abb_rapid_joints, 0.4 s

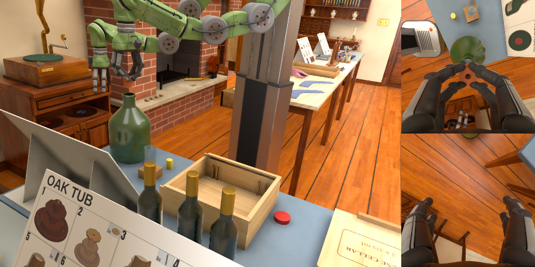R joints 28 39 -19 85 132 132 47, 527 -435 934, 0 1 -100, 56 83 1, 126, tips 18 -74 147, 18 74 147, -18 74 147, -18 -74 147. L joints -25 39 23 51 120 148 -38, 598 -41 1074, 0 0 -100, 100 -4 0, 4, tips 21 7 145, 18 -12 145, -18 -10 145, -18 11 145. Torso joints 834. Base. Camera 1094 922 1336, -61 -69 -40, -76 64 6
T_ROB_R: MoveAbsJ [28.2,39.0,-18.7,84.6,131.7,132.5,47.1], vmax, fine, tool0;
T_ROB_R: g_MoveTo 126.1;
T_ROB_R: Set_thumb [18.4,-73.8,146.7];
T_ROB_R: Set_index [18.4,73.7,146.7];
T_ROB_R: Set_middle [-18.4,73.7,146.7];
T_ROB_R: Set_ring [-18.4,-73.7,146.7];
T_ROB_L: MoveAbsJ [-24.6,38.7,23.1,51.1,119.9,148.3,-38.1], vmax, fine, tool0;
T_ROB_L: g_MoveTo 3.5;
T_ROB_L: Set_thumb [21.3,7.2,145.2];
T_ROB_L: Set_index [18.4,-12.3,145.2];
T_ROB_L: Set_middle [-18.4,-10.1,144.6];
T_ROB_L: Set_ring [-18.4,10.6,144.7];
Set_torso [833.6];
Set_base [0.0,0.0,0.0];

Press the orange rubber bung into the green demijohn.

T_ROB_L: MoveAbsJ [-24.6,38.8,22.4,51.4,120.5,147.4,-37.4], vmax, fine, tool0;
T_ROB_L: g_MoveTo 0.0;
T_ROB_L: Set_thumb [18.3,-9.4,136.6];
T_ROB_L: Set_index [18.4,12.9,132.0];
T_ROB_L: Set_middle [-18.4,12.1,132.4];
T_ROB_L: Set_ring [-18.4,-12.8,132.4];
